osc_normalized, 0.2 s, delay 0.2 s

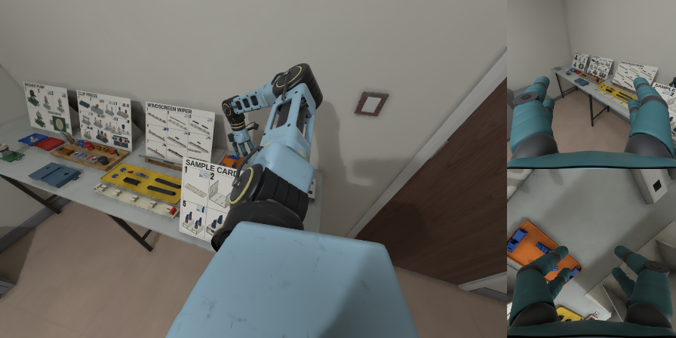R 208 -661 150, -19 8 -98, -64 74 18, 63, tips 19 -40 131, 19 39 131, -19 40 131, -19 -40 131. L 455 141 516, 62 -78 -7, -78 -62 -6, 112, tips 19 66 131, 19 -66 131, -19 -66 131, -19 66 131. Base. Head -80 44. Camera 67 -81 640, 13 -71 -70, -98 -18 0

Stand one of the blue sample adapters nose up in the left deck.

[0.000, -0.002, -0.001, 0.000, 0.000, 0.000, -0.13, 0.000, 0.000, 0.000, 0.000, 0.000, 0.000, 0.000, 0.000, 0.000, 0.000, 0.000, 0.000, 0.001, -0.005, 0.001, 0.000, 0.000, 0.000, -1.00, 0.000, 0.000, 0.000, 0.000, 0.000, 0.000, 0.000, 0.000, 0.000, 0.000, 0.000, 0.000, 0.291, -0.053, -0.066, 0.000, 0.000]
